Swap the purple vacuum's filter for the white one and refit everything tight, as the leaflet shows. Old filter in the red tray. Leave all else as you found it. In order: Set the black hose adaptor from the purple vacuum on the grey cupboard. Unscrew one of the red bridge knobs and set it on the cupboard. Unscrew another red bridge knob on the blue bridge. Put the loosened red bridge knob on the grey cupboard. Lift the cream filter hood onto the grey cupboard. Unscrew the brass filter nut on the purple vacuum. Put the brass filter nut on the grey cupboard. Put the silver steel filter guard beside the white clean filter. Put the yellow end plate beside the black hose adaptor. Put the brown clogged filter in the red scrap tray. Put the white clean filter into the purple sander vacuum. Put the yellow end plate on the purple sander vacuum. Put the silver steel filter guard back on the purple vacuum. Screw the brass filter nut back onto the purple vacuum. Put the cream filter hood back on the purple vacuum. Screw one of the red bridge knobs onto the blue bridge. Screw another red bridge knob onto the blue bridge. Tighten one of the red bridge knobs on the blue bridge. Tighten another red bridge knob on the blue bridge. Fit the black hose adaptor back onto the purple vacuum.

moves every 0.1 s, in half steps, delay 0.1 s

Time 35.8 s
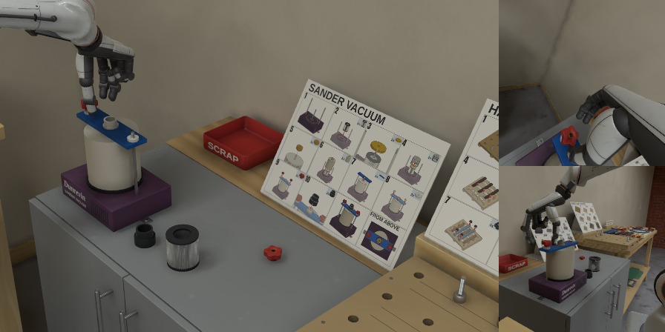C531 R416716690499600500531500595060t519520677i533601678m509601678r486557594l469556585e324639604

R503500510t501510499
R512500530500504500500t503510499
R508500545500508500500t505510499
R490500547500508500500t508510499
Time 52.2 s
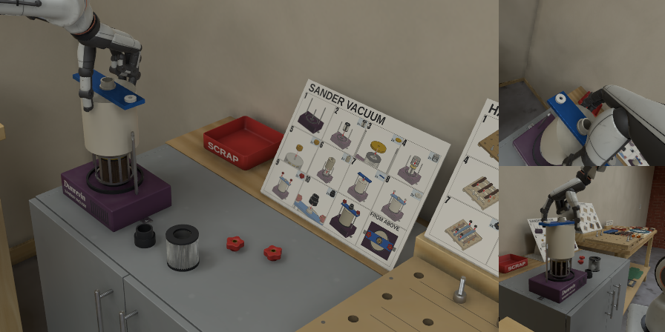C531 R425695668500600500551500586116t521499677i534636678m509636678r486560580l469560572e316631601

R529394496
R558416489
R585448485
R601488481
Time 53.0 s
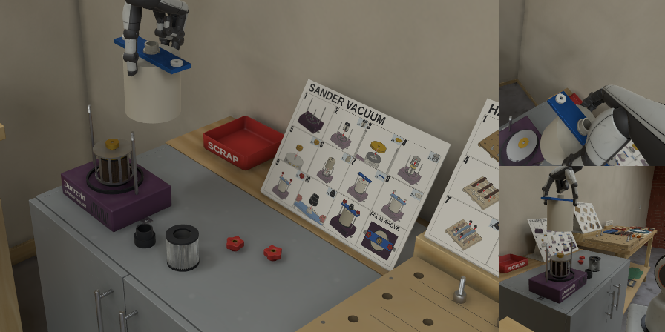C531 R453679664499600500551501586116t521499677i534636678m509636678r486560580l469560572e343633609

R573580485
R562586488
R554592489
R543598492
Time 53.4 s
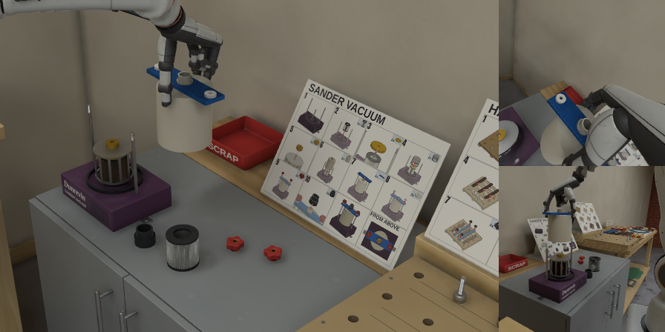C531 R470696661498600500551501586116t521499677i534636678m509636678r486560580l469560572e358637611

R535604493
R525604493
R517602494
R508590497
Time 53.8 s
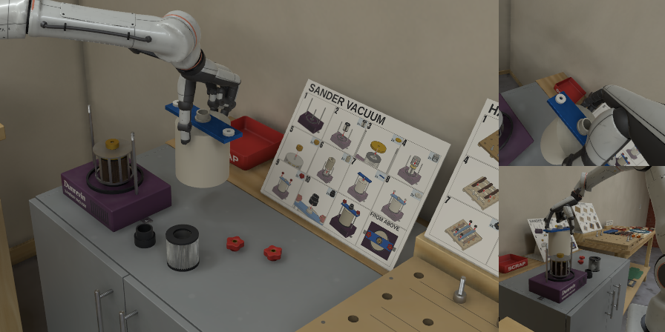C531 R479719660499600500551501586116t521499677i534636678m509636678r486560580l469560572e367641611

R502574498
R498552500
R496534499
R496518499
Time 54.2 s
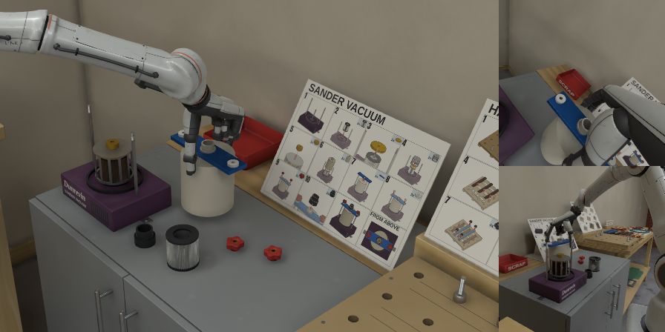C531 R481736659499600500551501586116t521499677i534636678m509636678r486560580l469560572e371644612

R496512499
R498506502
R498502502
R496500499
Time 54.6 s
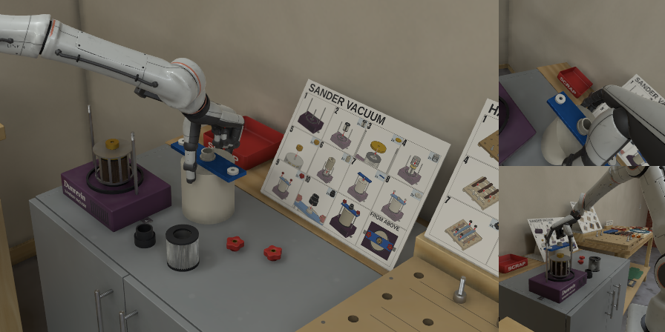C531 R481740659500600500551500586116t521499677i534636678m509636678r486560580l469560572e372644612

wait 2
R496502499t501513501i500493501m500493500
R496500499t501500500i500499500m500499500
R496498499t500499500i500501500m500501500
R498492500t500499500i500502500m500502500
R498480498t500499500i500502500m500502500
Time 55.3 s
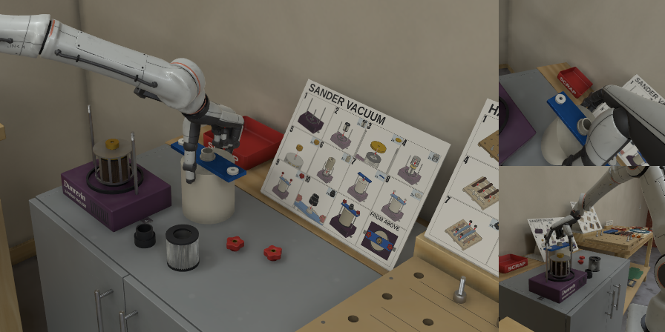C531 R481740659500600500551500586120t521497677i534638678m509638678r486560580l469560572e372644612

R498462498t500498500i500502500m500503500
R498438500500502500500t500491500i500507500m500508500r500500504l501498504
R494420501500506500500t500490499i499503501m500508500r500498505l500498504
R479408503500512500500i499503500r500496506l501497508
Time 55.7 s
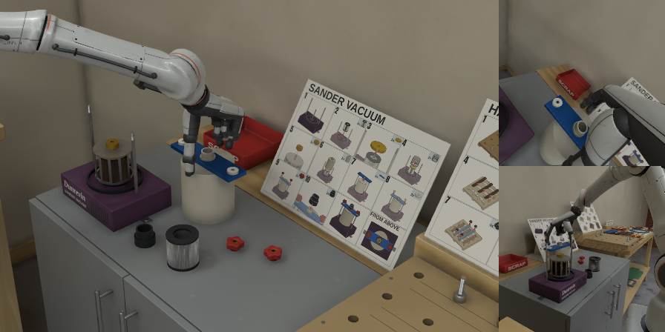C531 R481733659500600500551500586129t521492677i534642678m509642678r486560581l469559573e370643612

R461408505500518500500i500502500r500498507l500499505
R440418510500526500500t501499500i500503499r500499506l500500504
R423436514498530500500t501506501i500497500m500497500r500500507l501499505
R407452518498530500500t500512501i500490500m500492500
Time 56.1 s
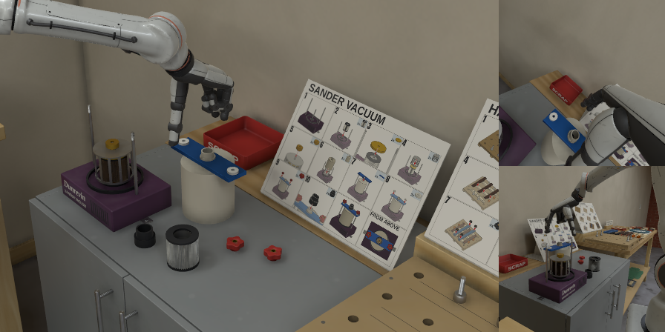C531 R473715660500600501563500578136t521485676i534647678m509647678r486557590l469557580e357637611

R401470517498530500500t500514501i500487500m500488500
R401488517500532502500i500488500m500488500
R399500519500534502500i500488500m500488500
R399514519498532502500t500500498i500487500m500488500
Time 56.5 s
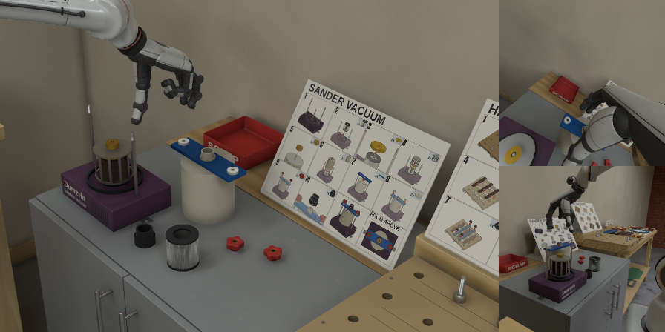C531 R453708664501600501580499560113t521500679i533632678m509635678r486557594l470555585e333631607

R403526517498532502500t500501498i500488500m500488500
R413542515498530502500t500508499i500488500m500488500
R424554512498526502500t500511500i500488500m500488500
R448558509498520502500t500511500i500488500m500488500
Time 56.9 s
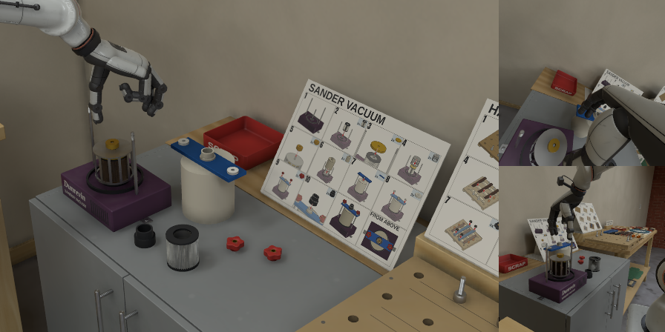C531 R432713667501600501592499539093t522504677i533616678m509620678r486557594l470555585e315631599

R473552507500512502500t500512500i500488500m500488500
R490540503500506502500t500511500i500489500m500488500
R496526499t500511500i500495500m500489500
R500510500t500511500i500497500m500495500
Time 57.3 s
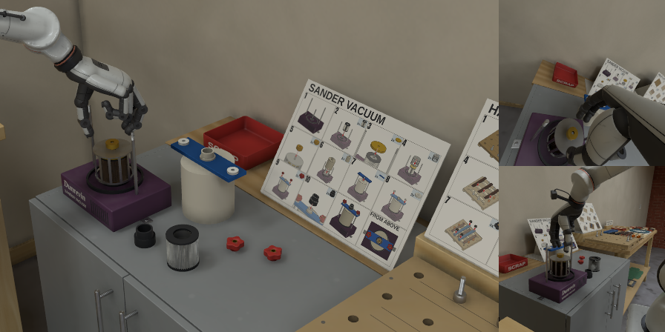C531 R425724669501600500596499529062t522519677i533600678m509604678r486557594l470555585e314632597

Rt500511500m500497500
Rt500501500
Rt500505499i500496499m500496499r500501498l500500499
Rt500502500i500499500m500499500r500501500l500500501
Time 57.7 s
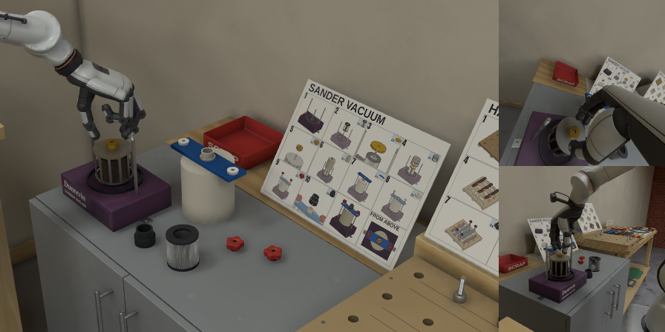C531 R425726669500600500596500529046t522530677i533598678m509598678r486557594l470555585e314632597

Rt500505500l500500501
Rt500502500i500501500l501500500
Rt500510498i500496499m500496498r500500497l500501497
Rt500502500i500501500m500501500r500499500l500500499
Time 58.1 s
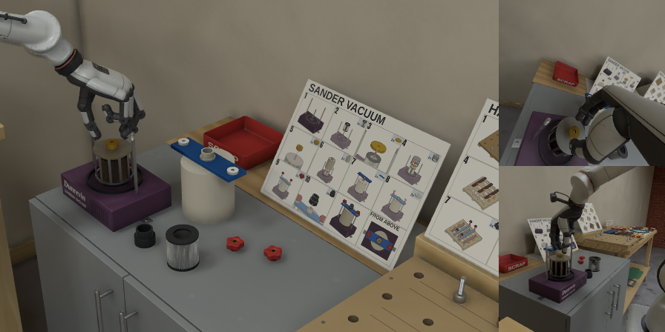C531 R425726669500600500596500529041t522534677i533596678m509596678r486558594l470555585e314632597

Rl500500501
R498502500
R498512500
R500522500t500502500i500498500m500497500
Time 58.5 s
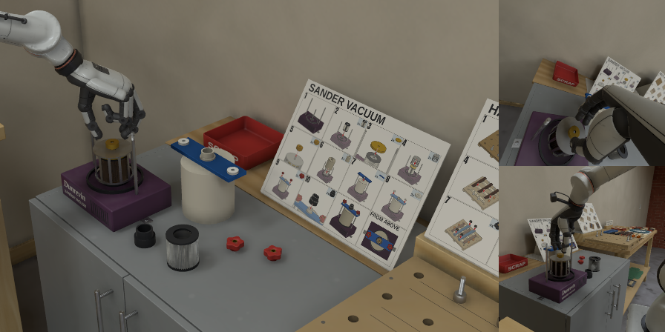C531 R425726669500600500596500529040t522536676i533597678m509597678r486557594l470556585e314631597

R500528500t500505500i500496500m500495500
R500526498i500496500m500495500
R500514498t500504500i500496500m500495500
Rt500504500i500496500m500495500
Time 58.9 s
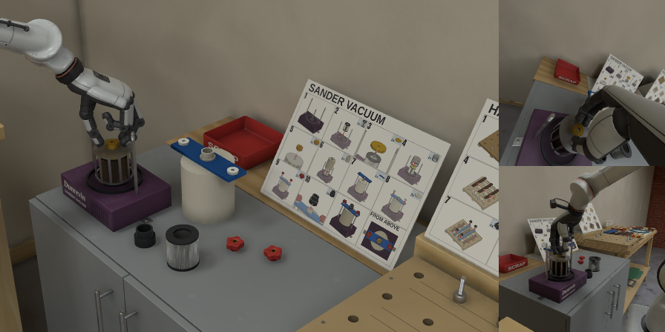C531 R425732669500600500596500529031t522541676i533593678m509592678r486557594l470556585e316631598

R498500500i500496500m500495500
R498500500500498500500t499504500i500496500m500495500
R500500500500486502500t500498500i500499500m501500500
R500500500500472502500t501509498i499496499m500495498r500501498l500500498
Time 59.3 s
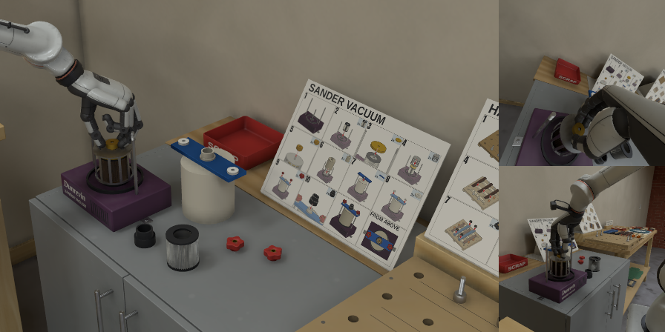C531 R425732669500600500596500529024t522543677i534590678m509588679r486557594l470556585e316631598

R498500498502466500500t502520494i499492497m500490495r500500496l501500496
R498500500502464500500t502528491i498488496m499486494r500500496
R500500500502464500500r500500496l501501496
R500498502502462500500t499522492m500488495r500500496l501501496
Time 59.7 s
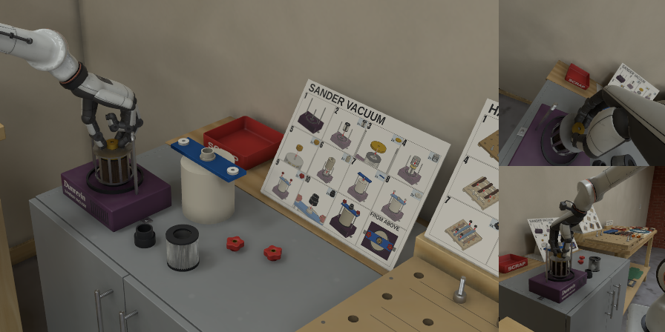C531 R425732668500600499586500551021t524546676i533588677m508587678r486557590l470556581e316631599

R500498502502462500500t497525491i498488496m500488495r499500496
R497498504502462500500r499501496l500501497
R497498504502460500500t493525491i499488496m500489495r500501496l500501497
R500498502500452500500r500501496l500501497
